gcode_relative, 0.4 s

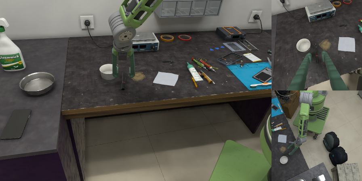R 800 -11 85, 27 -40 -87, -82 -57 1, 50. Camera 314 648 632, 42 -66 -62, -83 -56 4

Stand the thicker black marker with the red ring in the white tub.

G91 G1 X1.8 Y-1.4 Z-3.9 A-0.2 B0.1 C0.1 S49.9
